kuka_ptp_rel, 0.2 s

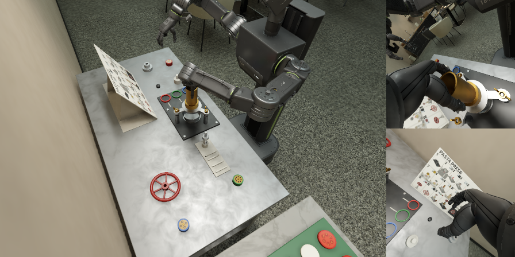R joints 147 76 -119 125 88 -80 48, 437 -299 291, 0 1 -100, 100 -1 0, 58, tips 12 4 105, 20 75 106, 5 75 106, -8 34 55, -18 33 50. L joints 101 25 -93 90 131 -71 -59, 454 -15 204, 1 -1 -100, 48 88 0, 72, tips 13 3 105, 20 -82 105, 6 -81 105, -8 -34 55, -18 -33 50. Torso joints 590. Base. Camera 816 653 916, -29 -53 -80, -88 48 0

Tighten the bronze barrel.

R: PTP_REL {A1 -0.23, A2 0.30, A3 -0.22, A4 0.38, A5 -0.44, A6 0.25, A7 0.16}
R: GRIP(58.6)
L: PTP_REL {A1 4.71, A2 3.82, A3 -5.45, A4 8.59, A5 -6.90, A6 13.02, A7 20.73}
SET_torso({t1 3.2})
